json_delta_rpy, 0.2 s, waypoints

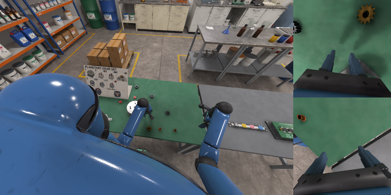R 561 -170 121, 6 6 -100, 100 -2 6, 94. L 418 233 50, 19 -5 -98, -80 58 -18, 42. Base. Camera 92 38 818, 50 31 -81, 53 -85 0

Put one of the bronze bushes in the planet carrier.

{"right": {"position": {"x": 0.2, "y": 0.1, "z": -0.5}}, "left": {"position": {"x": -6.4, "y": -18.0, "z": 0.7}, "rotation": {"roll": 1.3, "pitch": -0.9, "yaw": -8.0}}, "base": {"forward": 0.1, "left": 0.0, "turn_left": 0.0}}
